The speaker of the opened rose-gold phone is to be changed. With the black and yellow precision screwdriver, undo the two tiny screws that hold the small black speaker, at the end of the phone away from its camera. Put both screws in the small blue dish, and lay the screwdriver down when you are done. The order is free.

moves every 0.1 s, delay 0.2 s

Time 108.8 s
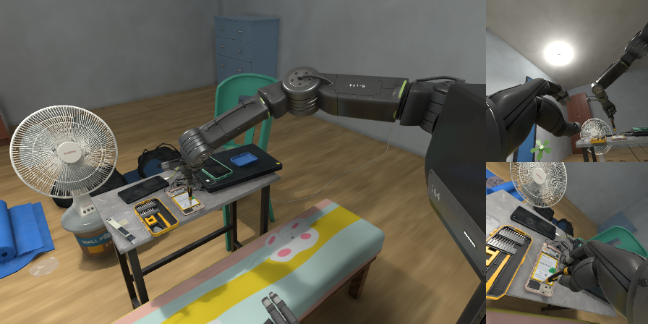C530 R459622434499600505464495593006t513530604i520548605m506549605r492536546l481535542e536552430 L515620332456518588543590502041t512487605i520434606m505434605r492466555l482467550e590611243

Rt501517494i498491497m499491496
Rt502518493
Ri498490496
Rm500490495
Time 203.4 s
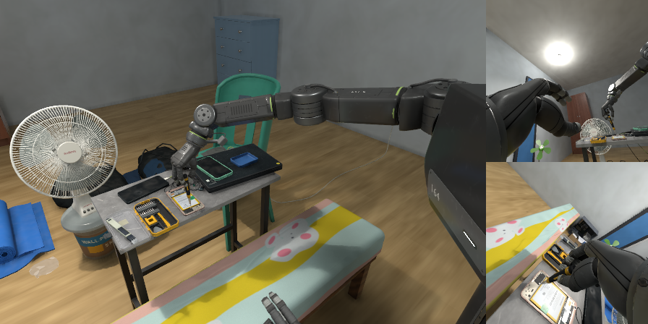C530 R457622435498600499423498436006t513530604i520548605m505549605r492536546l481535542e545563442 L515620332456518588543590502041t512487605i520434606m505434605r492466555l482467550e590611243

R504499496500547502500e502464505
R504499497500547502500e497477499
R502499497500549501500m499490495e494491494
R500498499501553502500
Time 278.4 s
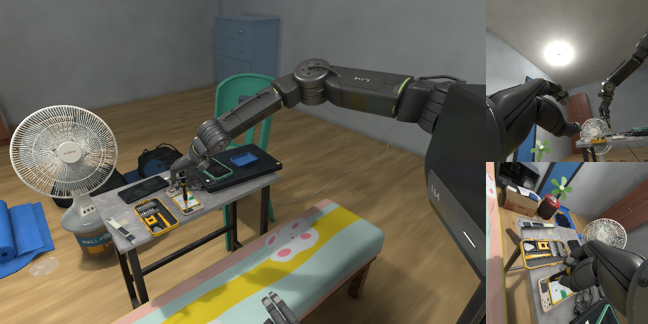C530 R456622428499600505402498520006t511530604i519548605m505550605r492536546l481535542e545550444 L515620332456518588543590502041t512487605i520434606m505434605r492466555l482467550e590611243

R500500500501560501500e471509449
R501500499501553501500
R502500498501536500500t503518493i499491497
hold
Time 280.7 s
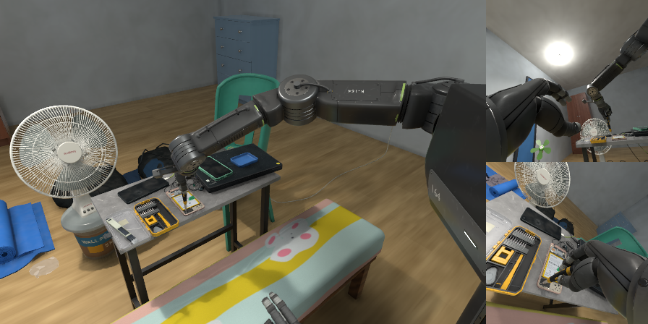C530 R455623428501600505464496593006t512530604i519548605m505549605r492536546l481535542e533555422 L515620332456518588543590502041t512487605i520434606m505434605r492466555l482467550e590611243

Rt503518493
hold
hold
R501501500500486500500
R501501501500471500500
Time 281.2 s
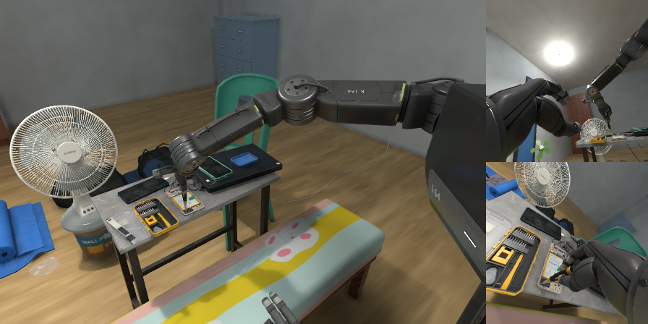C530 R455623428501600505464495593006t513530604i519548605m505549605r492536546l481535542e533555422 L515620332456518588543590502041t512487605i520434606m505434605r492466555l482467550e590611243

R502501501500461500500e518486537
R502501501499457500500
R502500500499456500500
R502500500499455500500
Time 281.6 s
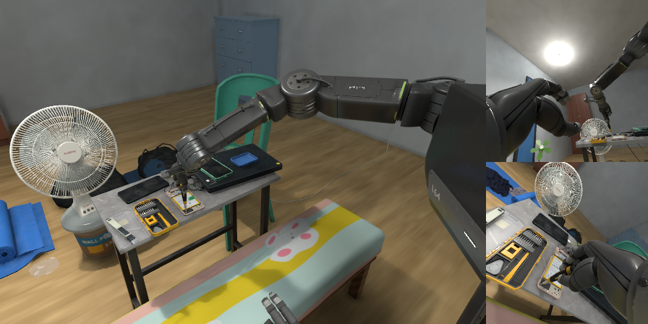C530 R455623428500600506447495585006t513530604i519548605m505549605r492536546l481535542e536552430 L515621332456518588543590502041t512487605i520434606m505434605r492466555l482467550e590611243

R502500500499455500500e519496527 Le501500500
R502501501499455500500
R502501501499455500500
R502501501499455500500
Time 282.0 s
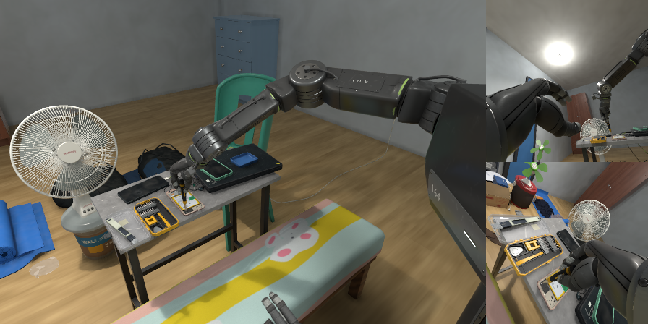C530 R455623428498600505410496543006t513530604i519548605m505549604r492536546l481535542e542550440 L515620332456518588543590502041t512487605i520434606m505434605r492466555l482467550e590611243

R501501501500455501500
R500501501500456502500t500518493
R499500502500456502500
R500500502499455501500
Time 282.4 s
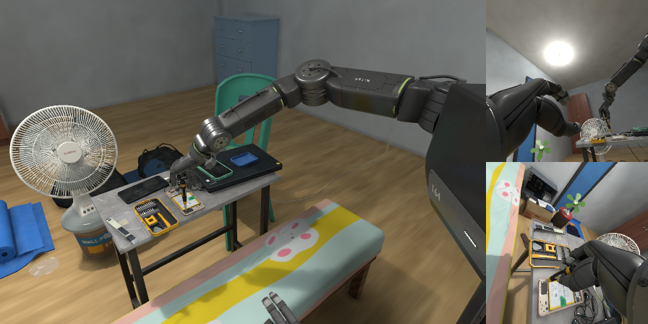C530 R455624428497600503400498492006t514530604i519548605m505549604r492536546l481535542e547551446 L515620332456518588543590502041t512487605i520434606m505434605r492466555l482467550e590611243

R500500502499455501500
R501500500498457501500
R502497498498469501500
R502495498498486501500
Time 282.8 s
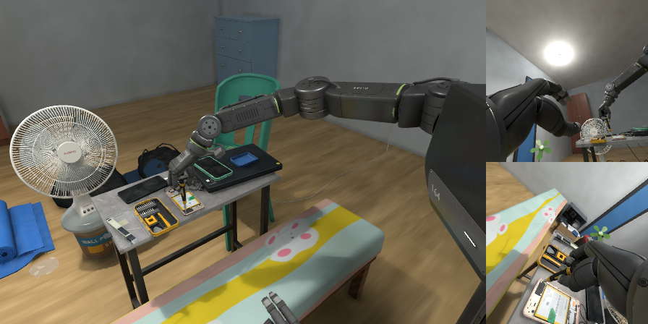C530 R455623429496600502417498445006t513530604i519548605m505549604r492536546l481535542e546562444 L515620332456518588543590502041t512487605i520434606m505434605r492466555l482467550e590611243

R502494499500512500500e509490514
R502495499501535500500t500515494i499492497m500492496
R503498499501547500500t500513496i499493498m500493497
R503499497499549502500t500515494i499492497m500492496
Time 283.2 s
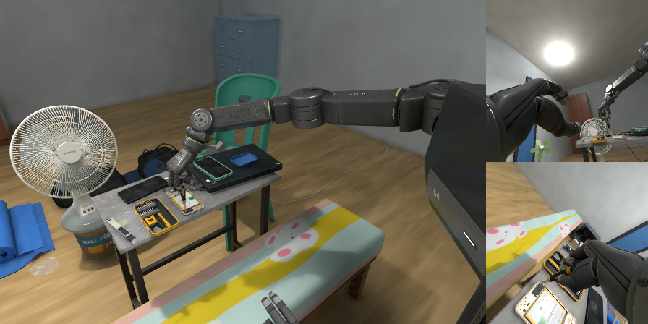C530 R455622429495600500430496429006t513530604i519548605m505549604r492536546l481535542e543564439 L515621332456518588543590502041t512487605i520434606m505434605r492466555l482467550e590611243

R503499497499548502500t501517493i498491497m500491496
R502499497499547502500t501518492i498491496
R502498497499547501500
R500498498500551502500t501518493
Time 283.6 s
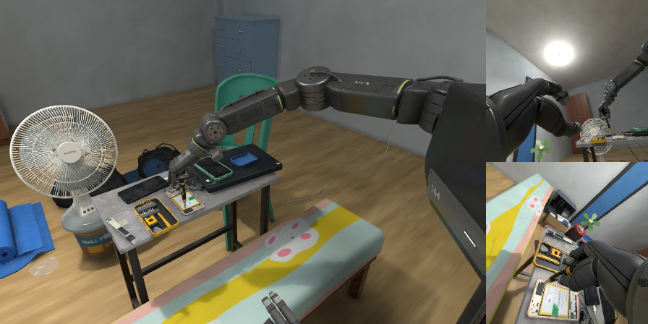C530 R455622429496600504403497475005t512530604i520548605m505549605r492536546l481535542e548553447 L515620332456518588543590502041t512487605i520434606m505434605r492466555l482467550e590611243

R499497499501556502500e481494474
R498497499501559502500
R498497499502560502500
R499499499502560501500
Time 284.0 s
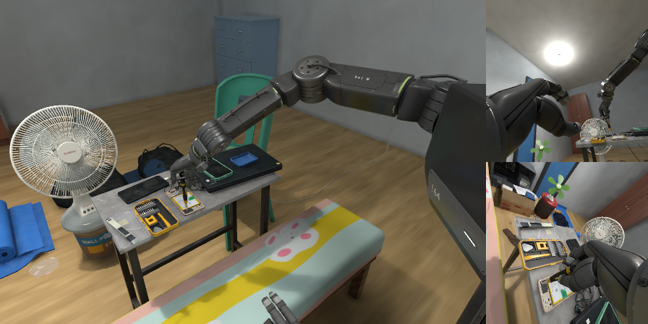C530 R456623428498600505405497532005t512530604i520548605m505549605r492536546l481535542e544548442 L515620332456518588543590502041t512487605i520434606m505434605r492466555l482467550e590611243

R500500499502557500500e473520445
R502501498501541500500
R503500497500523500500
hold
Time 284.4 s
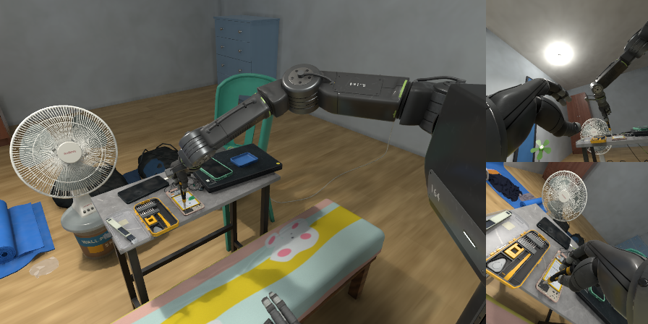C530 R454622429500600507446495584005t512530604i520548605m505549605r492536546l481535542e535551428 L515620332456518588543590502041t512487605i520434606m505434605r492466555l482467550e590611243

R502499499500503499500t501512496i499494498m500493497
hold
hold
hold
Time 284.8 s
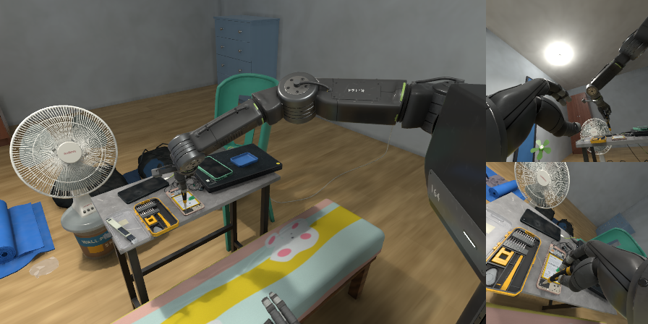C530 R455622428502600506464495593006t512530604i520548605m505549605r492536546l481535542e533553422 L515620332456518588543590502041t512487605i520434606m505434605r492466555l482467550e591611243

hold
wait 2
R501501500
R501502500
R501502500
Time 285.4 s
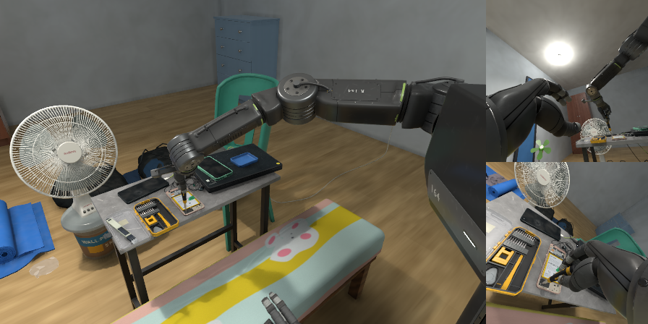C530 R455622428502600507464495593006t512530604i520548605m505549605r492536546l481535542e532554421 L515620332456518588543590502041t512487605i520434606m505434605r492466555l482467550e591611243

R501502500t502513496
R501502500
R501502500
hold
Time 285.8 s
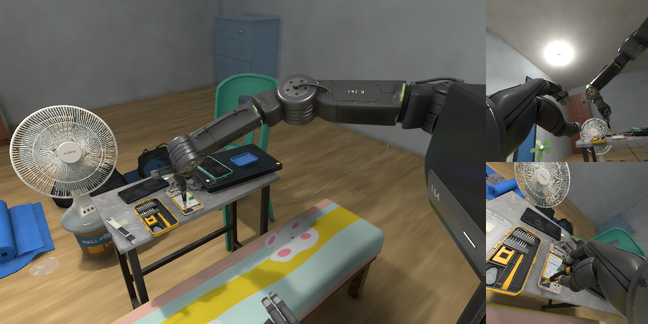C530 R455623428502600507464495593006t512530604i520548605m505549605r492536546l481535542e532554421 L515621332456518588543590502041t512487605i520434606m505434605r492466555l482467550e590611243

Rt502515494i498493497m500492496
Rt503517493i498492497m500491495
Rt503519492i498491496m499490495
Rm499490495
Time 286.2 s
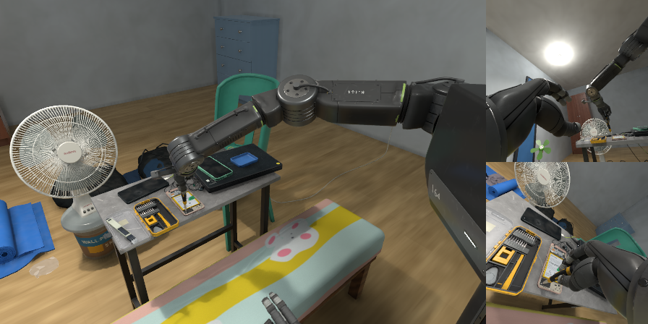C530 R455623428502600507464495593006t512530604i520548605m505549605r492536546l481535542e532555421 L515620332456518588543590502041t512487605i520434606m505434605r492466555l482467550e590611243

hold
hold
hold
hold
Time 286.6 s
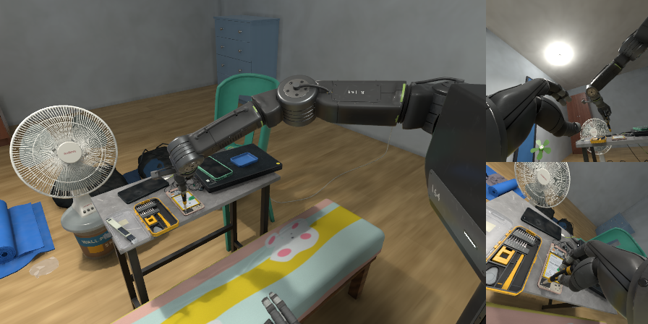C530 R455623428502600507464495593005t513531604i520548605m504549604r492536546l481535542e532555421 L515620332456518588543590502041t512487605i520434606m505434605r492466555l482467550e590611243

hold
R502502501500486500500
R502502501500471500500
R503502501500461500500e517484538
R503501500499457500500
R503502500499456500500
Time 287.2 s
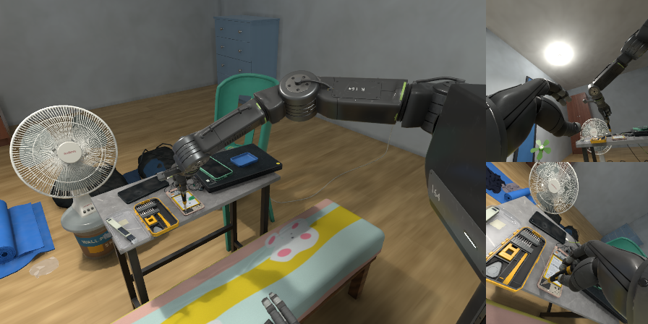C530 R455624428501600508447494585005t513531604i520548605m504549604r492536546l481535542e534553425 L515620332456518588543590502041t512487605i520434606m505434605r492466555l482467550e590611243

R503502500499455500500e523499536
R503502500499455500500t501517493i498490496
R503501501499455500500
R503502501499455500500
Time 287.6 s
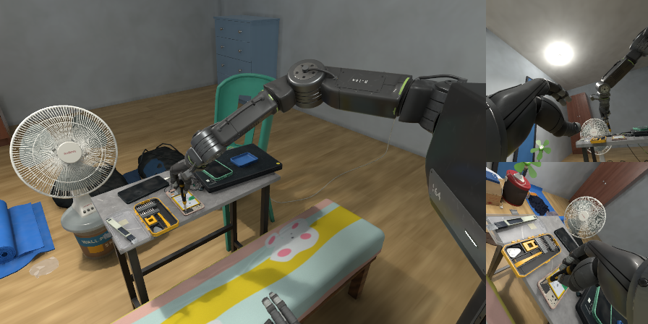C530 R455624428498600507413495548005t513531604i520548605m504549604r492536546l481535542e540549437 L515621332456518588543590502041t512487605i520434606m505434605r492466555l482467550e590611243

R503502502499455500500
R502502502500455501500
R501501502500456501500
R500501503500456501500
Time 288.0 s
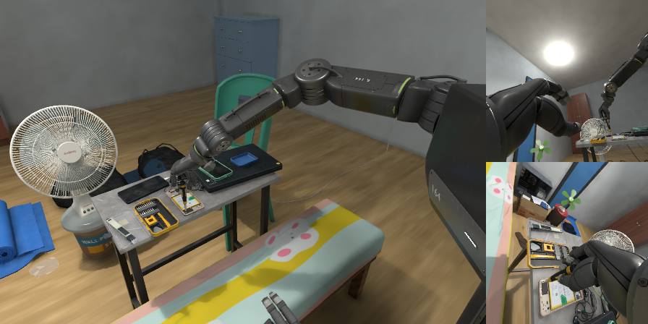C530 R456624428496600505400496498005t513531604i520548605m504549604r492536546l481535542e546550445 L515620332456518588543590502041t512487605i520434606m505434605r492466555l482467550e590611243

R500501503499456501500
R501501503498455501500
R502500501498457501500
R502497499498468501500
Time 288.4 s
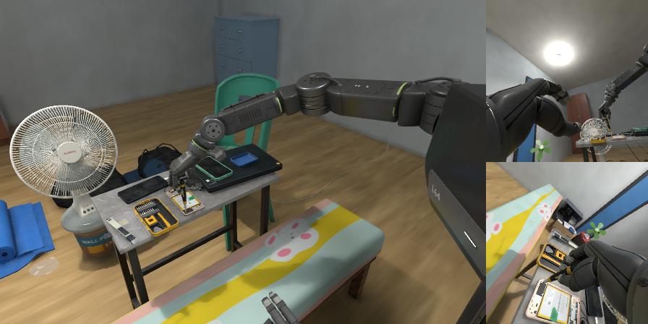C530 R455624428494600503413497451005t513531604i520548605m504549604r492536546l481535542e548559447 L515620332456518588543590502041t512487605i520434606m505434605r492466555l482467550e590611243

R502494498498485501500
R501494499500512500500e509490512
R502495500500535500500t501514495i498491497m501491496e518477527
R502497499500547500500t500512496i498492498m501492497
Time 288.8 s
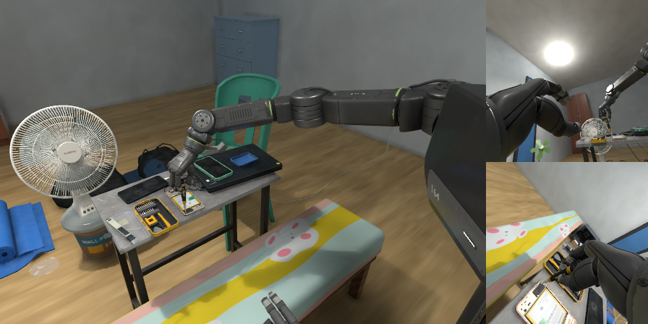C530 R455623428493600499433495426005t513531604i520548605m504549604r492536546l481535542e544565440 L515621332456518588543590502041t512487605i520434606m505434605r492466555l482467550e590611243

R503499497499548501500t501514495i498491497m500491496
R502499496498546501500t501518493i498490496m499490495
R502499497498546501500e495476496
R501498498498547501500
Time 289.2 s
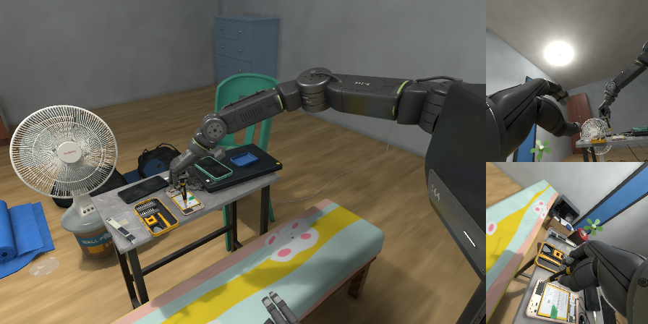C530 R455622429495600504408497462006t512530604i520548605m506549605r492536546l481535542e548556447 L515620332456518588543590502041t512487605i520434606m505434605r492466555l482467550e590611243

R499498499499551502500t502518492e485495484
R498498500500556502500
R497497500501559502500
R498497500501560501500e471506460
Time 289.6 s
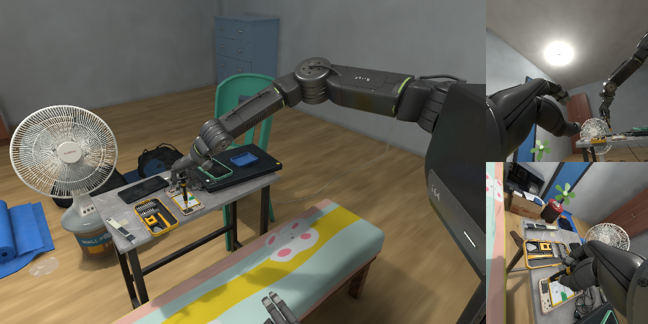C530 R456623428497600504403496522005t512530604i520547605m505549605r492536546l481535542e546549445 L515620332456518588543590502041t512487605i520434606m505434605r492466555l482467550e590611243

R499499500501560500500
R500500499501558500500e469515443
R501500498501543499500
R502500497500525499500
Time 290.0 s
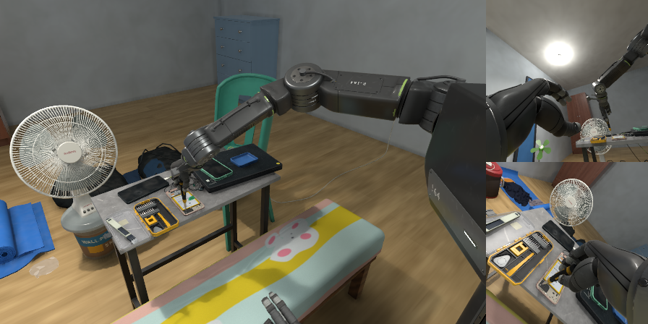C530 R455622429499600505438495578005t512530603i520547605m505549605r492536546l481535542e538550434 L515621332456518588543590502041t512487605i520434606m505434605r492466555l482467550e590611243

Rt503518493m500490495
R503500499t503515495i498492497m500491496
Rt503512496i498494497m500493496
hold
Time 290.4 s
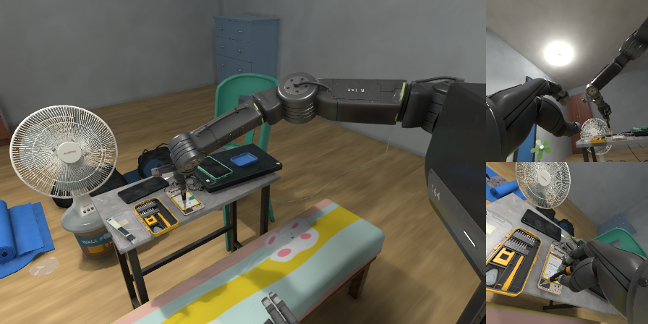C530 R455622428501600506463495593005t512530604i520547605m505549605r492536546l481535542e533554422 L515621332456518588543590502041t512487605i520434606m505434605r492466555l482467550e590611243

Rm499493497
hold
hold
hold
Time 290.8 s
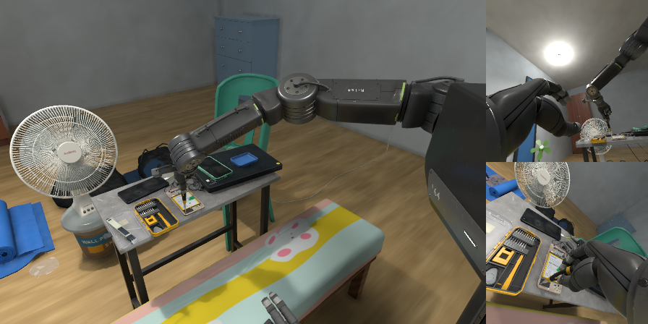C530 R455623428502600505464495593006t513530604i520548605m505549605r492536546l481535542e533554422 L515621332456518588543590502041t512487605i520434606m505434605r492466555l482467550e590611243

hold
R502501501
hold
R502502501
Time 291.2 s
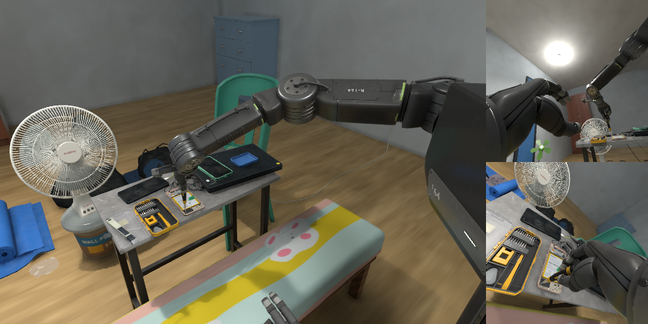C530 R455623428502600505464496593006t513530604i520548605m504549605r492536546l481535542e533554422 L515621332456518588543590502041t512487605i520434606m505434605r492466555l482467550e590611243

R502502500
R502502500
Rt500512496
R501500500
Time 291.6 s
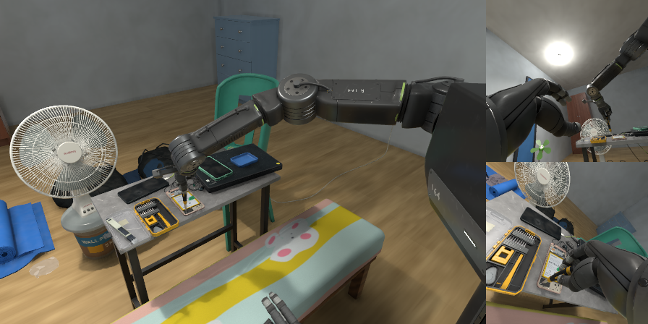C530 R455624428502600505464496593006t513530604i520548605m504549605r492536546l481535542e533554422 L515620332456518588543590502041t512487605i520434606m505434605r492466555l482467550e590611243

hold
hold
hold
hold
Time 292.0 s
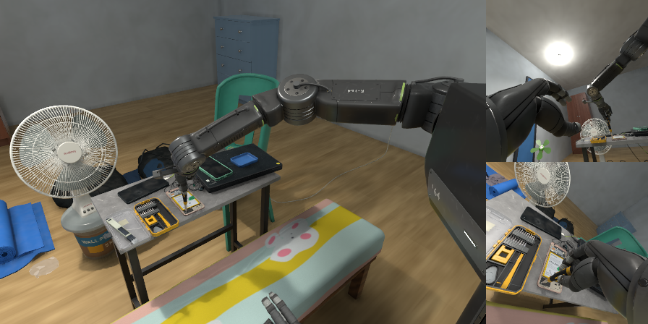C530 R455624428502600505464496593006t513530604i520548604m504549605r492536546l481535542e533554422 L515620332456518588543590502041t512487605i520434606m505434605r492466555l482467550e590611243

hold
R501496500
R501493500
R501493500
R501495499
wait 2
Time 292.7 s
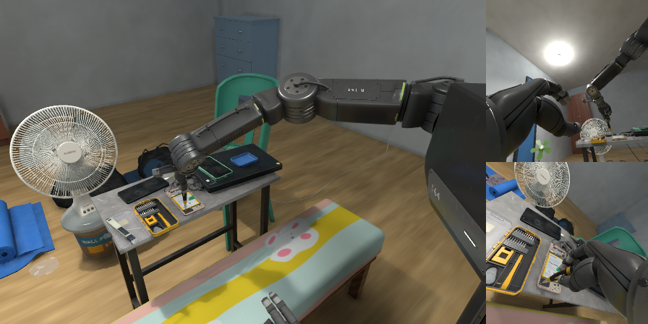C530 R455623428502600505464496593006t513530604i520548604m504549605r492536546l481535542e533554423 L515621332456518588543590502041t512487605i520434606m505434605r492466555l482467550e590611243

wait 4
R501501500
R501503500
R501504500
R501503500
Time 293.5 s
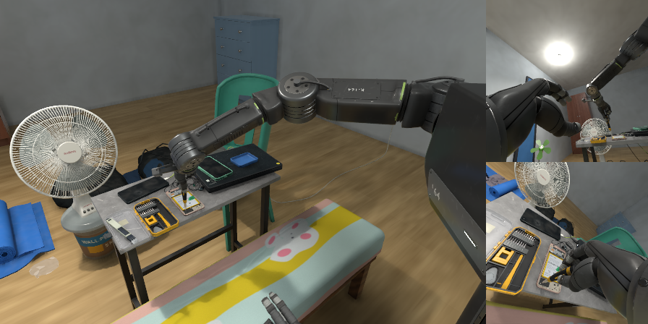C530 R455622428502600505464496593006t513530604i520548604m504549605r492536546l481535542e533553423 L515621332456518588543590502041t512487605i520434606m505434605r492466555l482467550e590611243

R501502500
R501502500
hold
Rt501515495i498493498m500492496
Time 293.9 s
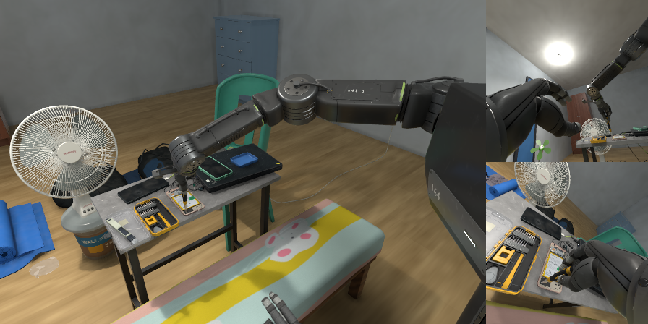C530 R455623428502600505464496593006t513530604i520548604m504549605r492536546l481535542e533554422 L515620332456518588543590502041t512487605i520434606m505434605r492466555l482467550e590611243

Rt501517493i498492497
Rt501519493i498490497m500490495
hold
Rt501518493
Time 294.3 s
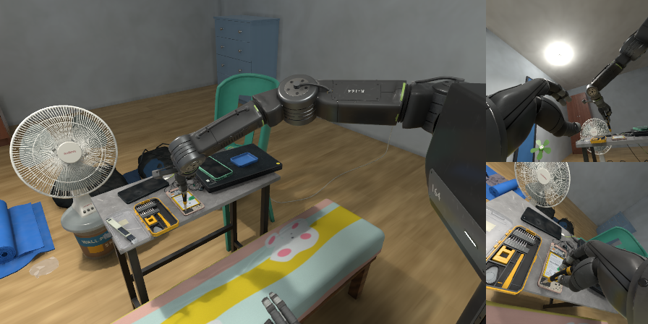C530 R455624428502600505464495593006t513530604i519548605m504549605r492536546l481535542e533555422 L515620332456518588543590502041t512487605i520434606m505434605r492466555l482467550e590611243

hold
hold
hold
hold
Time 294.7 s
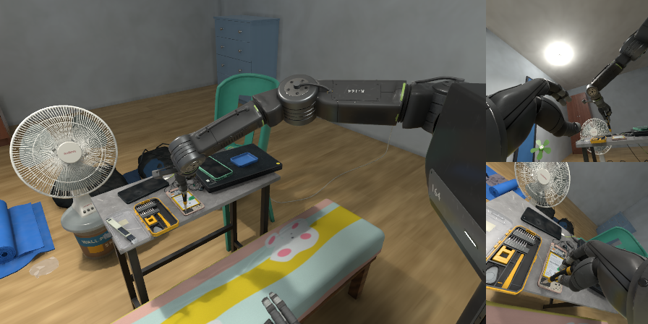C530 R455624428502600506464495593005t512530604i520548605m504549605r492536546l481535542e533555422 L515620332456518588543590502041t512487605i520434606m505434605r492466555l482467550e590611243

R501501501500486500500
R502501501500471500500e511487528
R502500501500460500500
R503500501500456500500
R503500501500456500500
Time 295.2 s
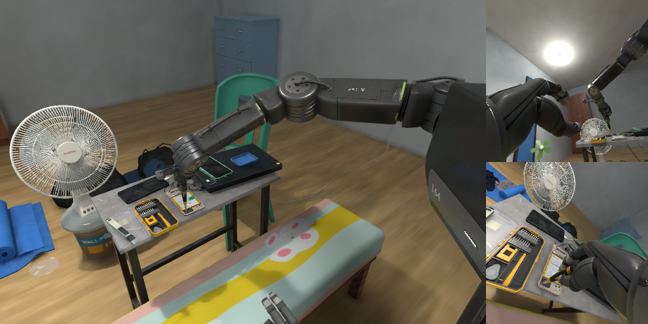C530 R455624428501600506452495588005t512530604i520548605m504549605r492536546l481535542e534553426 L515621332456518588543590502041t512487605i520434606m505434605r492466555l482467550e590611243

R503500501499455500500e521493532
R503501501499455500500
R502501500499455500500e520504526
R502501501499455500500
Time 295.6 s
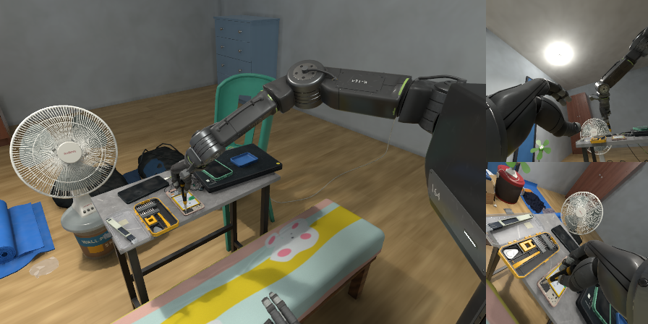C530 R455623428498600506416495554005t512530604i520548605m504549605r492536546l481535542e541549438 L515620332456518588543590502041t512487605i520434606m505434605r492466555l482467550e590611243

R502501502499455501500
R501501503500456501500
R500500502500456501500
R499500502500456501500
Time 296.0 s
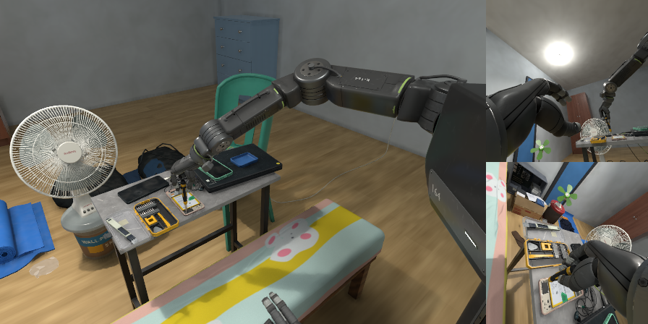C530 R456624428497600504400497505005t512530604i520548605m504549605r492536546l481535542e546550445 L515620332456518588543590502041t512487605i520434606m505434605r492466555l482467550e590611243

R500500502499455501500
R501500502499454501500
R501500501498457502500
R502498499498469502500
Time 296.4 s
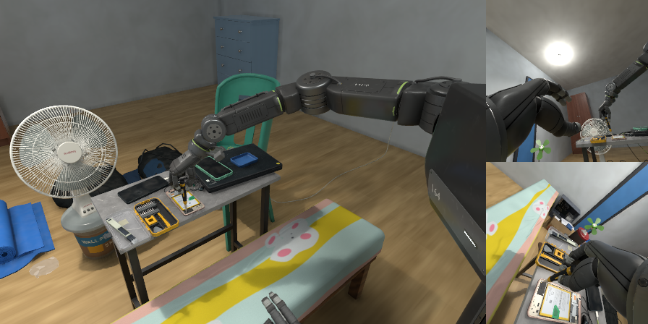C530 R455623429496600503410497456005t512530604i520548605m504549605r492536546l481535542e548559446 L515620332456518588543590502041t512487605i520434606m505434605r492466555l482467550e590611243

R502495498498486501500
R501494499500513500500
R501495500500535499500t502515494i498491496m501492496e519480527
R502497499500547500500t502513495i498492496m501493496e517468527
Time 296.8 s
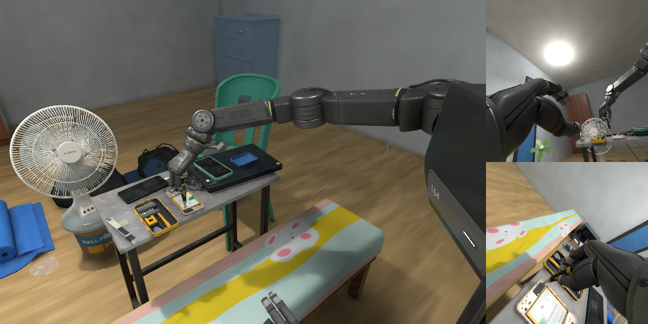C530 R455623429494600499433495426005t512530604i520548605m504549605r492536546l481535542e543565439 L515621332456518588543590502041t512487605i520434606m505434605r492466555l482467550e590611243

R503498498499549501500t502515494m500492496
R503499497498548501500t503518493i498491496m499491496
R502500497498547501500t503519492
R501499497498547501500m500490495
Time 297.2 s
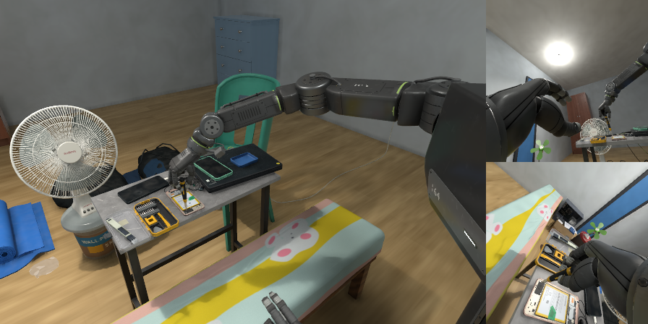C530 R455622429496600503407497462006t512530604i519547605m505549605r492536546l481535542e548556447 L515620332456518588543590502041t512487605i520434606m505434605r492466555l482467550e590611243

R500498499500551501500
R499497499500556501500
R499497499501559501500
R499498499501560501500
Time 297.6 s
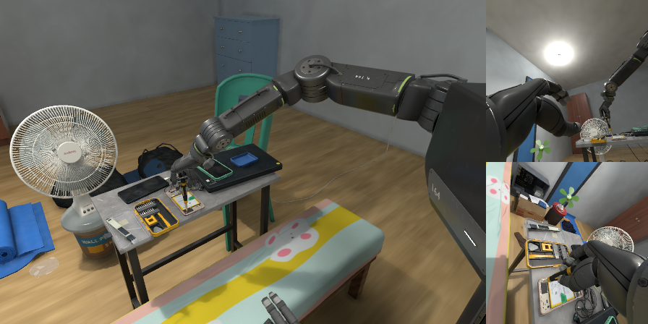C530 R456623428497600503401497516006t512530604i519548605m505549605r492536546l481535542e545548444 L515620332456518588543590502041t512487605i520434606m505434605r492466555l482467550e590611243

R499499499501560500500
R500500499501557500500e471519447
R502501498500541499500
R503500498500523499500
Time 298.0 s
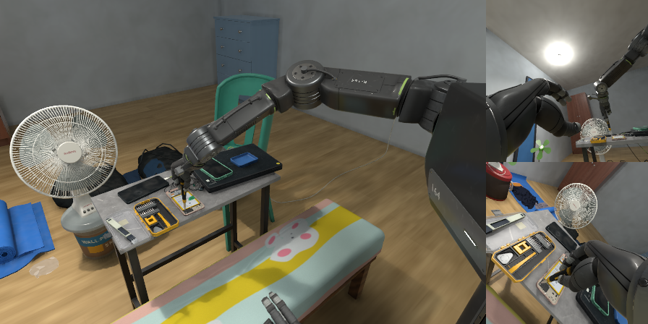C530 R455622429499600504433496574006t512530604i519548605m505549605r492536546l481535542e538550433 L515620332456518588543590502041t512487605i520434606m505434605r492466555l482467550e590611243

hold
Rt502512496i499494498m500493497
hold
hold
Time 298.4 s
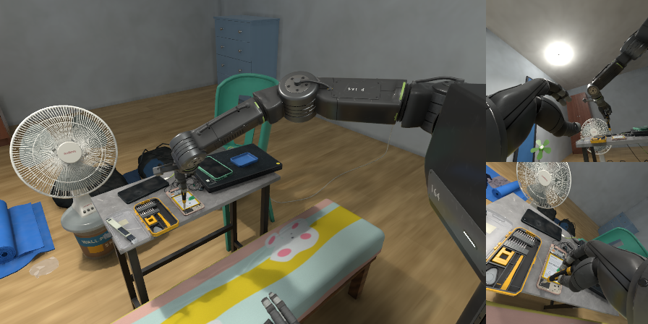C530 R455622428501600504462496593006t512530604i519548605m505549605r492536546l481535542e533553424 L515621332456518588543590502041t512487605i520434606m505434605r492466555l482467550e590611243

hold
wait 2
R502499500
R503499501
R503499501
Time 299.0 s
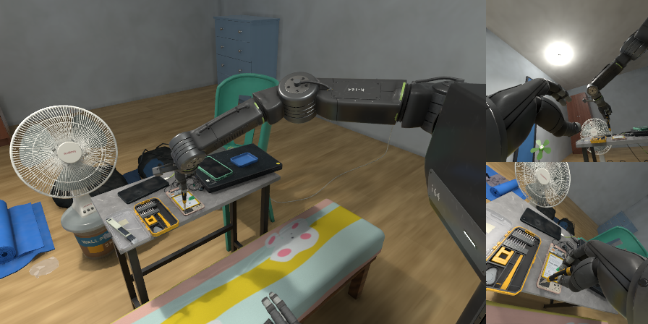C530 R455623428501600504464497593006t513529604i519548605m506549605r492536546l481535542e533553423 L515620332456518588543590502041t512487605i520434606m505434605r492466555l482467550e590611243

hold
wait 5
R501500500
R501501500
R502502500
